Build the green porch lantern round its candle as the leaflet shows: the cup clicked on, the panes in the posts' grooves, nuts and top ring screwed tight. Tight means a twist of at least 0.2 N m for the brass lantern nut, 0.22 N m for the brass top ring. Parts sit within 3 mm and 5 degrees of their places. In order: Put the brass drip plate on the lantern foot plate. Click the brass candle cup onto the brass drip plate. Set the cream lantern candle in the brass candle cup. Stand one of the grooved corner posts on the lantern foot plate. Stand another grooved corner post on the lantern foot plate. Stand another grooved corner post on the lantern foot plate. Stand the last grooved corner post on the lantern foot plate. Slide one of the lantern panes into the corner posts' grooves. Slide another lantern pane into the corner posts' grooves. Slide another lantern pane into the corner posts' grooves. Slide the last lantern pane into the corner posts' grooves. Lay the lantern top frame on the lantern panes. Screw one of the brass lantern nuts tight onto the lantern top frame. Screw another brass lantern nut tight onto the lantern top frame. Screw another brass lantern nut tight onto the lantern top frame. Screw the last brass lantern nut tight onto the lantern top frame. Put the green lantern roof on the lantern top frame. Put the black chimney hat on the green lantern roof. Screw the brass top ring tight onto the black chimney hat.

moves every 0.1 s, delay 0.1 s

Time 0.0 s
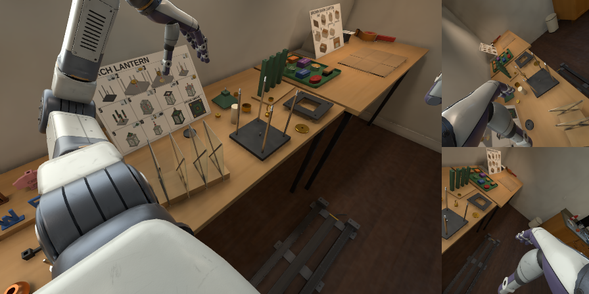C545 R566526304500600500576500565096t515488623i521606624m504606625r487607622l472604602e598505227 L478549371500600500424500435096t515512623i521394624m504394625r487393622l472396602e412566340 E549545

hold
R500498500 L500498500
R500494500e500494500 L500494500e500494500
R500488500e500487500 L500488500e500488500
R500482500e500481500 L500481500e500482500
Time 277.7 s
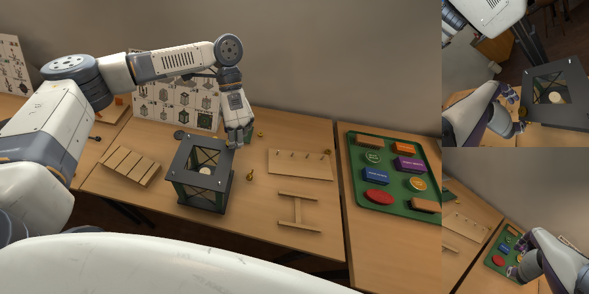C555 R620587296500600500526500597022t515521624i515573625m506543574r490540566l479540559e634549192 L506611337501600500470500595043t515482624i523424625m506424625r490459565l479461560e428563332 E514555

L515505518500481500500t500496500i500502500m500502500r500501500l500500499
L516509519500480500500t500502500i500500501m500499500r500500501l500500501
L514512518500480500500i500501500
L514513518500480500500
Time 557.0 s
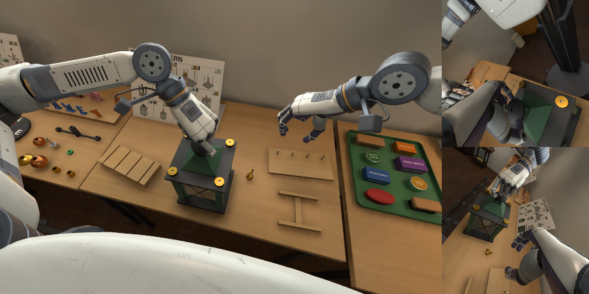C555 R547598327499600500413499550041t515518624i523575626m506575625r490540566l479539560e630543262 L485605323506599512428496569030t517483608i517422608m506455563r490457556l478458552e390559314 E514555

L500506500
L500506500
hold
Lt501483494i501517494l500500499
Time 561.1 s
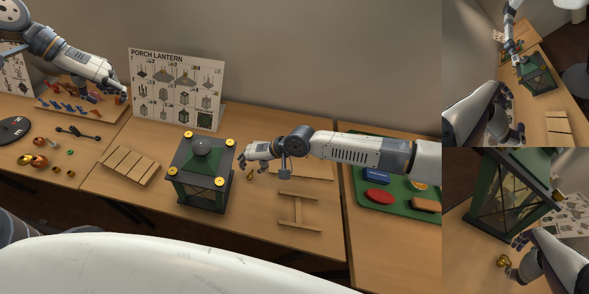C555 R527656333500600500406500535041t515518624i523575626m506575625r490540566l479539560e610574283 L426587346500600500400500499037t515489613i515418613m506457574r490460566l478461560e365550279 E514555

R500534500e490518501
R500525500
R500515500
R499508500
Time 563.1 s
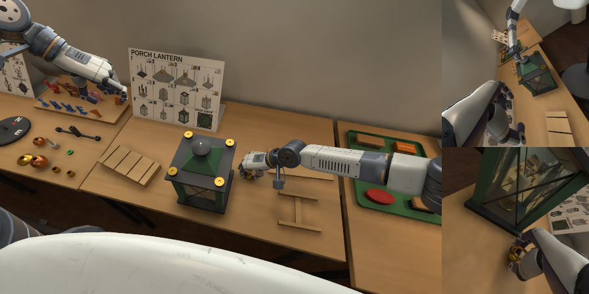C555 R527669333500600500406500535016t515532623i524563625m505563624r490540560l479540554e606581283 L426587346500600500400500499037t515489613i515418613m506457574r490460566l478461560e365550278 E514555

R500483500t501510497i499494498m501496498l500501498
R500479500t501509498i499495498
R500485501t501510497i499494498r500501499l500501499
R500495500t501512497m500494498l500501499
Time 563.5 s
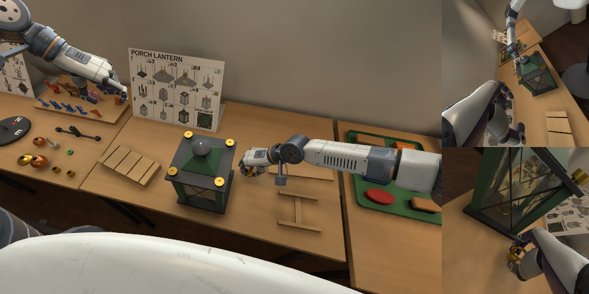C555 R527662333499600500406499535018t515530624i524563625m506564624r490541557l479541552e608577283 L426587346500600500400500499037t515489613i515418613m506457574r490460566l478461560e365551278 E514555

Rt501515495i498492498m499493498r499501499
Rt502516495r499501499
Rt502517495i498490497m500492497
R501490503500496500500t502516495r500501499
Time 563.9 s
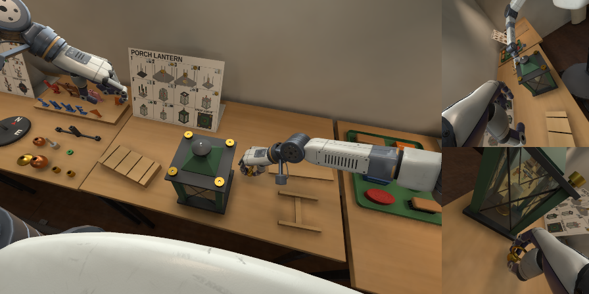C555 R527662333500600500406500535017t515531623i524563625m505564625r490542556l478542551e609577283 L426587346500600500400500499037t515489613i515418613m506457574r490460566l478461560e365550278 E514555

R503474508500489501500
R505460514500484501500t501514496i499491498
R505455516499481501500e498486507
R504453515499481500500t501513497i498492498m500493498e495484510
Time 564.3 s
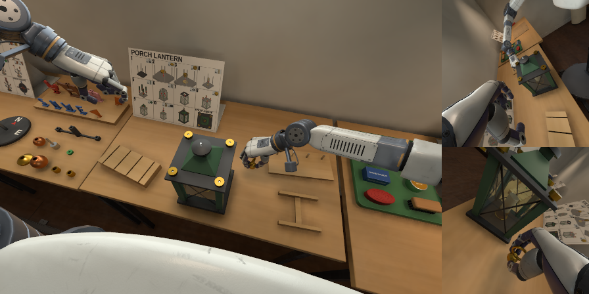C555 R529648338499600500401499516017t515531624i524562625m506564624r490543556l478542551e609573284 L426587346500600500400500499037t515489613i515418613m506457574r490460566l478461560e365550279 E514555

R503451512499481500500t501512496m500494498e494481511
R500452506499481500500t501511497i498494498m500495499e494481510
R497452500499481501500t501510497i499495498m500496498e493479511
R495452495499481501500t501509498m500496499
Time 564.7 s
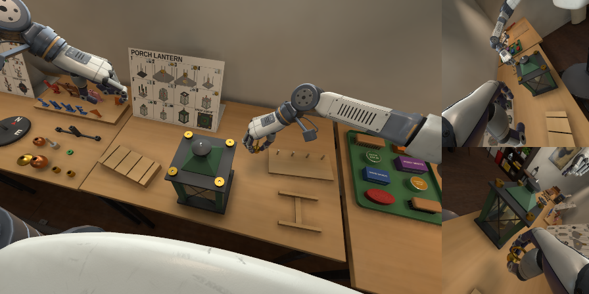C555 R529631341498600499400498492018t515530624i523563625m507564625r490543556l478542551e607567287 L426587346500600500400500499037t515489613i515418613m506457574r490460566l478461560e365550278 E514555

R492453491499481500500
R488453487499481500500
R484456486499481500500e487480511
R480457485499481500500e483480513 L500500500
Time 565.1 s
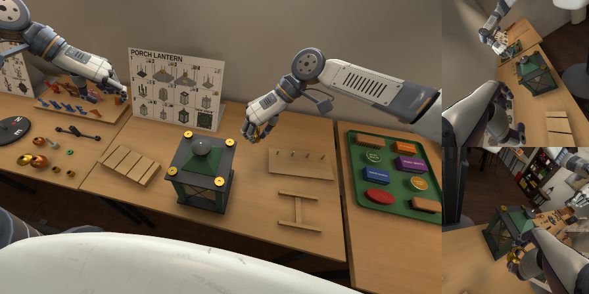C555 R525611337498600498406497465018t515530624i524563625m507564625r490543556l478542551e604559291 L426587346500600500400500499037t515489613i515418613m506457574r490460566l478461560e365551278 E514555

R476460485499481500500e479480514 Le500499500
R472463485499481500500
R468466486499481500500
R463470487499481500500
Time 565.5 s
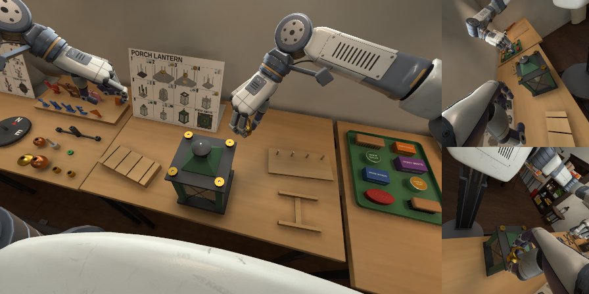C555 R513594330499600496421497438018t515530624i524563625m507564625r490543556l478542551e593550299 L426588346500600500400500499037t515489613i515418613m506457574r490460566l478461560e365551278 E514555

R460474488500481500500e457486518
R458481490500482499500e453488516
R456489491499483499500e449492514
R460501492499483500500e453498510
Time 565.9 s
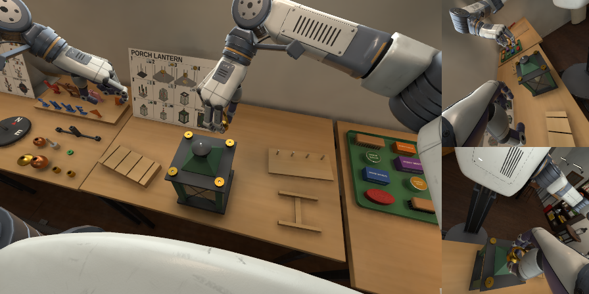C555 R496585325501600495441497420018t515530624i524563625m507564625r490543556l478542551e574545305 L426587346500600500400500499037t515489613i515418613m506457574r490460566l478461560e365551279 E514555

R470515494500485500500
R481524497500488500500
R491529498500490500500
R497524500500493500500
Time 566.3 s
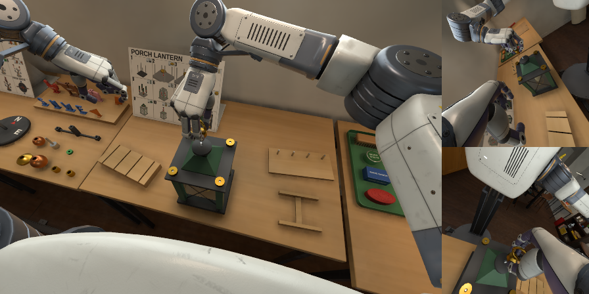C555 R487591324502600495455497411018t515530624i524563625m507564625r490543556l478542551e563547307 L426587346500600500400500499037t515489613i515418613m506457574r490460566l478461560e366551279 E514555

R500512500
R500503500
hold
hold
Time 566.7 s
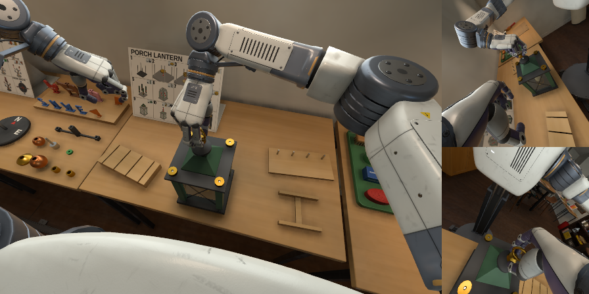C555 R487596324502600495459496409018t515530624i524563625m507564625r490543556l478542551e560551308 L426587346500600500400500499037t515489613i515418613m506457574r490460566l478461560e365550279 E514555

R500500500501500501500
R500501500503500502500
R500501499503500502500
R500501499503500502500
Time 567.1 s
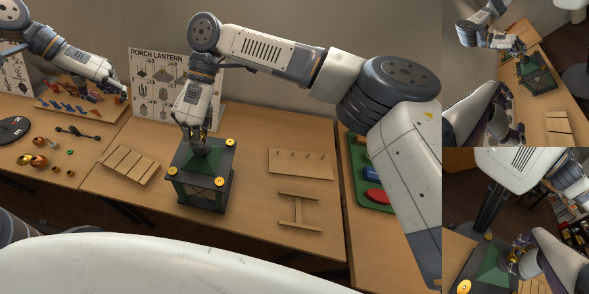C555 R487597323500600498459498409018t515530624i524563625m507564625r490543556l478542551e562551307 L426587346500600500400500499037t515489613i515418613m506457574r490460566l478461560e365550279 E514555

hold
hold
hold
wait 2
R500501499
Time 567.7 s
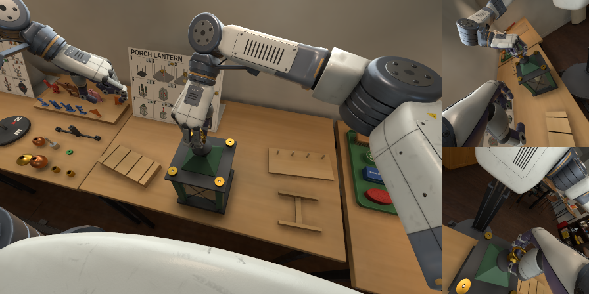C555 R486597323499600500459499409018t515530624i524563625m507564625r490543556l478542551e563551307 L426587346500600500400500499037t515489613i515418613m506457574r490460566l478461560e365550279 E514555

R500502499
R500503500
R500503501
R500503500
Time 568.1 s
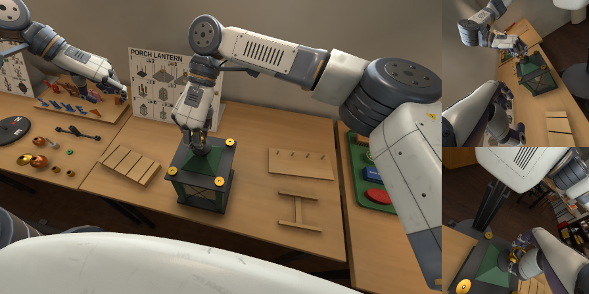C555 R486598323499600500459499409018t515530624i524563625m507564625r490543556l478542551e563551307 L426587346500600500400500499037t515489613i515418613m506457574r490460566l478461560e365550279 E514555

R500503500
R500503500
R500503500
R500503500
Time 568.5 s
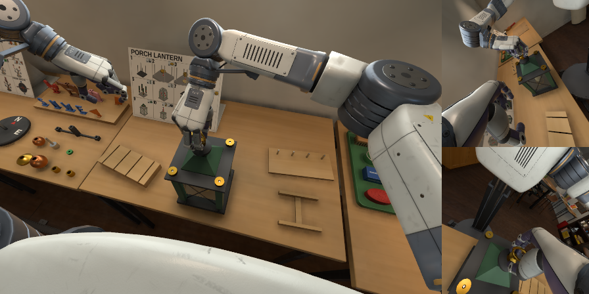C555 R486599323499600500459499409018t515530624i524563625m507564625r490543556l478542551e563552307 L426587346500600500400500499037t515489613i515418613m506457574r490460566l478461560e365550279 E514555

hold
R500500500
hold
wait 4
R500500500500518500500
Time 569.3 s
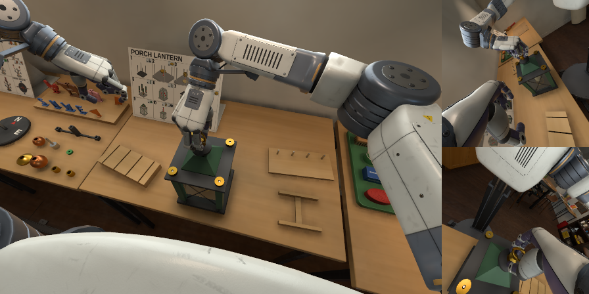C555 R486599323499600500459499409018t516530624i524562625m506564625r490543556l478542551e563553307 L426587346500600500400500499037t515489613i515418613m506457574r490460566l478461560e365551279 E514555

R500500500500536499500
R501500500500545500500e544495492
R501500500500545500500
R501500501500545500500
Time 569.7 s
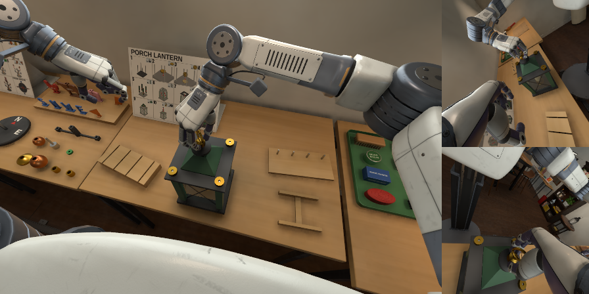C555 R486599323500600500422500438018t515530624i524562625m507564625r490543556l478542551e573552306 L426587346500600500400500499037t515489613i515418613m506457574r490460566l478461560e365550279 E514555

R500500501500545500500t503508498i499496499m499495498e532479489
R500500501500545501500
R500500501500545501500e515455489
R501500500500541501500
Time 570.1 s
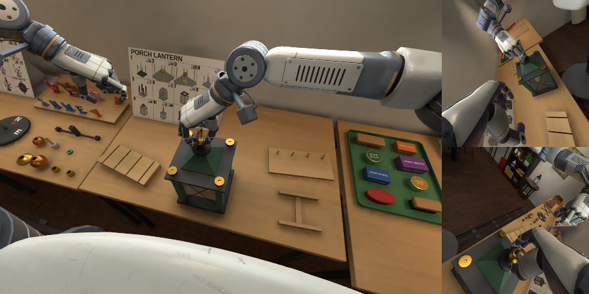C555 R486599323500600500400500497018t516530624i524563625m506564625r490543556l478542551e586544302 L426587346500600500400500499037t515489613i515418613m506457574r490460566l478461560e365550279 E514555

R501500500500537500500t501510497
R501501500500535500500e492470495
R501501500500535499500e495496501
R501500501500536500500t501510497i499494498e496515506
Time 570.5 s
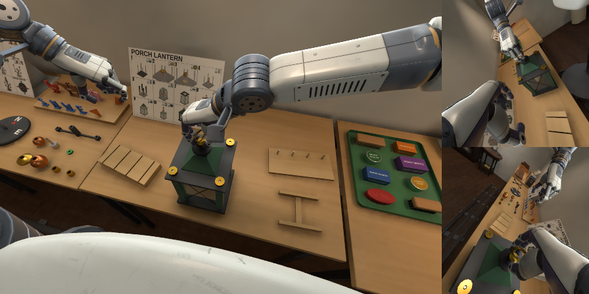C555 R487599323500600500415500553018t516531624i524563625m506564625r490543556l478542551e587527298 L426587346500600500400500499037t515489613i515418613m506457574r490460566l478461560e366551279 E514555

R501500501500540500500t501510497m500494498
R501500501500543500500i499493498
R500501501500546499500t501511497
R500501501499546500500
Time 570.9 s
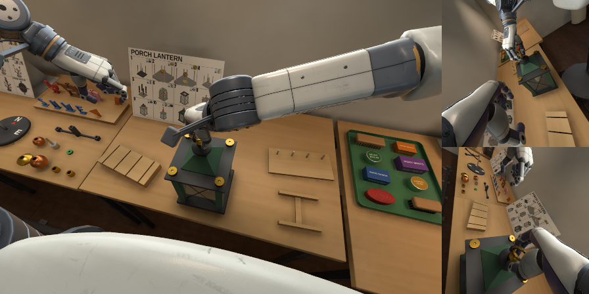C555 R486599323499600500452499588017t516531624i524563625m506563625r490543556l478542551e582530301 L426587346500600500400500499037t515489613i515418613m506457574r490460566l478461560e365550279 E514555

R500501501499546500500
R501501501500546499500t500511497e460518511
R501500500500546499500e462531511
R501501500499545499500
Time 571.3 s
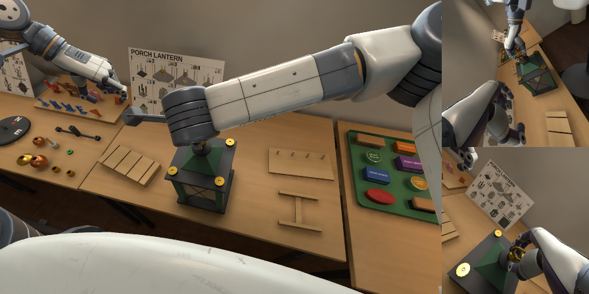C555 R486599323499600500523500597017t516530624i524562625m506563625r490543556l478542551e563537306 L426587346500600500400500499037t515489613i515418613m506457574r490460566l478461560e366551279 E514555

R501501500499545499500e461510503
R501501500499544499500t501509498i499496499m500497499
R501501499500530499500t500504499i499498499m500499499
R501501499500514500500t500499500i500501500m500501500
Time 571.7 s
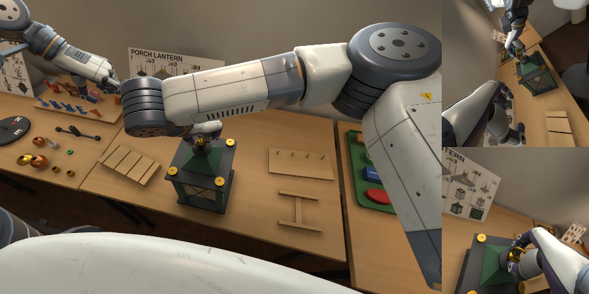C555 R486599323499600500570501571018t516530624i524562625m506563625r490543556l478542551e552540307 L426587346500600500400500499037t515489613i515418613m506457574r490460566l478461560e366550279 E514555

Rt500497500i500503500m500503500
Rt500495500i500504500m500505500
Rt500486500i500515500m500514500r500499504l500499503
Rt500484500i500516501m500515501
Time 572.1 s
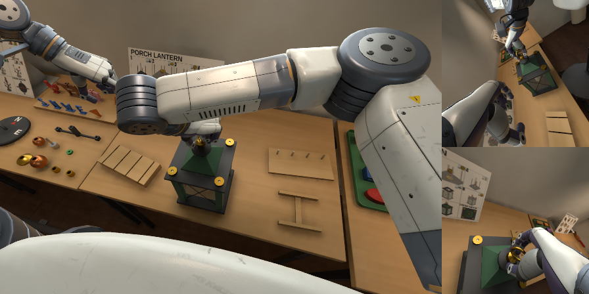C555 R486600323499600500574501567031t515523624i524569625m506570625r490543556l478542552e549542307 L426587346500600500400500499037t515489613i515418613m506457574r490460566l478461560e365551279 E514555

Rt500489500r500498507l500498506
Rm501505500
Rr500500504l500500503
Rr500500502l500500502
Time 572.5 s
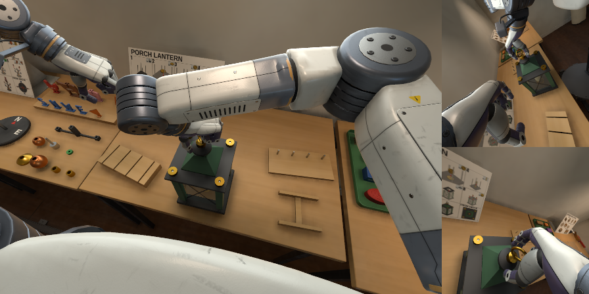C555 R486600323499600500574501567053t515513624i524581626m506581625r490541563l478540557e549542307 L426587346500600500400500499037t515489613i515418613m506457574r490460566l478461560e365550279 E514555

Rr500500502
hold
R500496501r500500502l501500501
R500490501
R499487501e498486498
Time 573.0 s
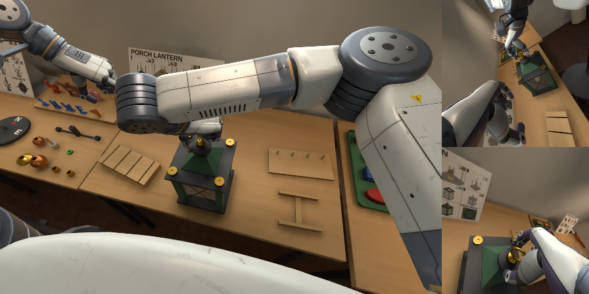C555 R486598323499600500574501567053t515512624i524581626m507581625r490541566l479540559e550541307 L426587346500600500400500499037t515489613i515418613m506457574r490460566l478461560e365550278 E514555

R497488502500499500500l500499500e497482497
R497491502500482500500e510484498
R498496501500461500500e528488499
R500499499500448500500e540491498
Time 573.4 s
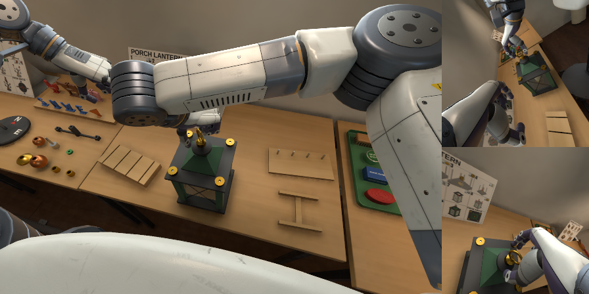C555 R485594324499600500562501578054t515512624i524581626m507581625r490541566l479539559e551535306 L426587346500600500400500499037t515489613i515418613m506457574r490460566l478461560e366551279 E514555

R501501498500445500500e546501497
R500500497501444501500
R500500498501444501500
R500500498500444501500
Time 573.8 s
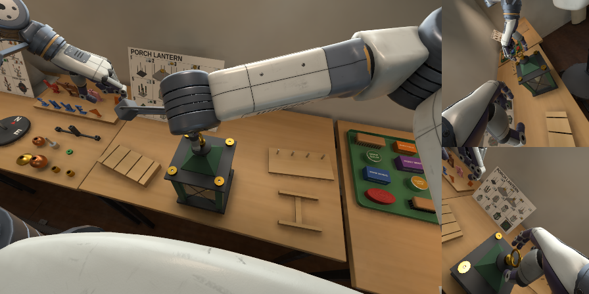C555 R485594323500600500479500598054t515512624i524581626m507581625r490541566l478539559e574535304 L426587346500600500400500499037t515489613i515418613m506457574r490460566l478461560e365550279 E514555

R501500498500445501500e545510488
R502500498500450501500e535500488
R502500499500456501500e521485489
R501500499500460501500e512485492
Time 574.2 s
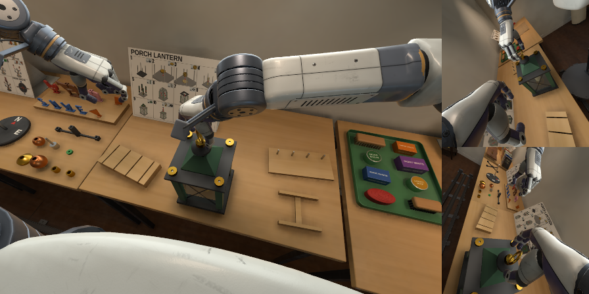C555 R485594322500600500420501560054t515512624i524581626m507581625r490541566l478539559e587535300 L426587346500600500400500499037t515489613i515418613m506457574r490460566l478461560e365550279 E514555

R500499501500461501500
R501500501500462501500
R502500501500461501500
R502501501500457501500
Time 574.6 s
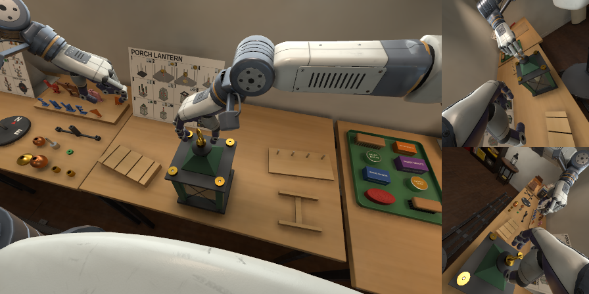C555 R486594322500600500401500516054t515512624i524581626m507581625r490541566l478539559e589538299 L426587346500600500400500499037t515489613i515418613m506457574r490460566l478461560e365551279 E514555

R501500500500454500500
R501500500500450500500e468523513
R501500501500447500500
R501501501500444500500e453506512
